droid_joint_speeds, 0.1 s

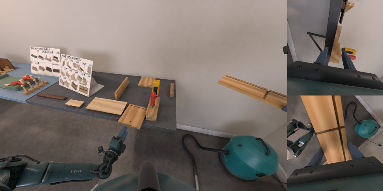R joints 139 81 -112 105 -76 113 -14, 354 -431 351, 0 0 -100, 64 -77 0, 75. L joints 33 42 -97 97 -74 -64 37, 452 124 9, 95 -30 0, 0 0 100, 45. Torso joints 437. Base. Head 2 39. Camera 115 3 556, 78 3 -63, 4 -100 0

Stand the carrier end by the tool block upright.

[0.00, 0.00, 0.00, 0.00, 0.00, 0.00, 0.00, 0.41, 0.01, -0.03, 0.01, -0.03, 0.02, 0.02, -0.01, 0.59, 0.000, 0.000, 0.000, 0.00, 0.00, 0.00]
